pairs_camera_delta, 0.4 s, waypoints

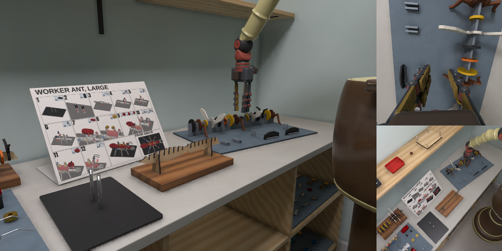R 244 -85 1260, 0 98 21, -62 -17 76, 40. Base. Camera 338, 0 -97 -23

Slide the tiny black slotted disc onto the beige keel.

position x=+20 y=-6 z=+109 rotation rx=+0.4 ry=+6.1 rz=+1.4 | base forward=+0 left=+0 turn_left=+0.0
